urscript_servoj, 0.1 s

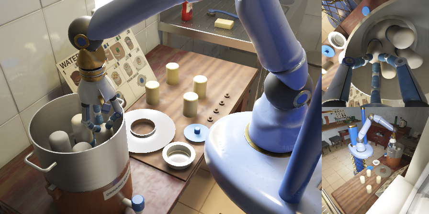R joints -63 26 -22 96 11 60 1, 383 340 273, 0 0 -100, 80 60 0, 16, tips 0 -16 147, 13 8 146, -14 9 146. Torso joints 585. Base. Camera -149 672 805, 54 -57 -62, -73 -68 -1
servoj([-1.1067, 0.4486, -0.3877, 1.6803, 0.1892, 1.0498, 0.0156])
rq_move(226)
set_thumb([0.000, -0.016, 0.147])
set_index([0.013, 0.008, 0.146])
set_middle([-0.014, 0.009, 0.146])
set_torso([0.585])
set_base([0.000, 0.000, 0.0000])

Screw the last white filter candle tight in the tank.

servoj([-1.1713, 0.4666, -0.4732, 1.6893, 0.2380, 1.0440, 0.4486])
rq_move(223)
set_index([0.015, 0.010, 0.147])
set_middle([-0.016, 0.005, 0.147])
set_base([0.000, 0.000, 0.0002])
